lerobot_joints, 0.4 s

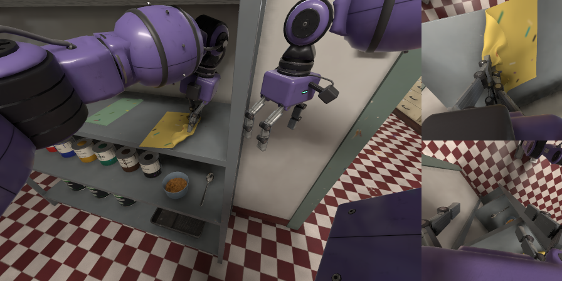R joints 64 130 -27 123 122 -77 29, 436 -362 971, 0 0 -100, 0 100 0, 128. L joints 137 14 -76 56 -94 101 25, 634 -206 950, 17 17 -97, 69 68 24, 0. Torso joints 294. Camera 214 -42 1231, 68 -38 -62, -48 -87 0
{"right_j1.pos": 63.8, "right_j2.pos": 130.0, "right_j3.pos": -26.7, "right_j4.pos": 123.1, "right_j5.pos": 121.8, "right_j6.pos": -76.5, "right_j7.pos": 28.7, "right_grip.pos": 100, "left_j1.pos": 137.1, "left_j2.pos": 14.3, "left_j3.pos": -76.3, "left_j4.pos": 56.5, "left_j5.pos": -93.8, "left_j6.pos": 100.8, "left_j7.pos": 25.5, "left_grip.pos": 0, "t1.pos": 294.4}

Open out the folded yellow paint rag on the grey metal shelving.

{"right_j1.pos": 63.8, "right_j2.pos": 130.0, "right_j3.pos": -26.8, "right_j4.pos": 123.1, "right_j5.pos": 121.8, "right_j6.pos": -76.5, "right_j7.pos": 28.7, "right_grip.pos": 100, "left_j1.pos": 137.1, "left_j2.pos": 14.3, "left_j3.pos": -76.3, "left_j4.pos": 56.5, "left_j5.pos": -93.8, "left_j6.pos": 100.8, "left_j7.pos": 25.5, "left_grip.pos": 9, "t1.pos": 294.3}
